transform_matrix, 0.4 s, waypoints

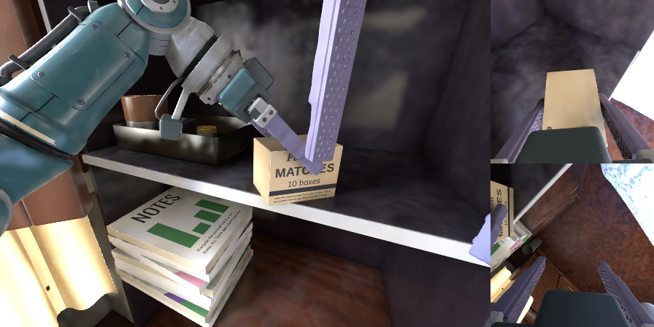R 295 19 110, -1 4 -100, -72 -69 -2, 80. L 465 92 56, 47 -56 -68, -76 -65 0, 74. Camera 184 40 148, 84 40 -36, 43 -90 0
right matrix: 0.692 -0.721 -0.013 0.295 -0.720 -0.692 0.043 0.019 -0.040 -0.020 -0.999 0.110; gripper: 0.080
left matrix: 0.447 -0.760 0.473 0.465 -0.519 -0.650 -0.555 0.092 0.729 0.003 -0.684 0.056; gripper: 0.074

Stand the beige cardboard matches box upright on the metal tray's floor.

left matrix: 0.447 -0.758 0.474 0.465 -0.518 -0.652 -0.554 0.092 0.729 0.002 -0.685 0.056; gripper: 0.068
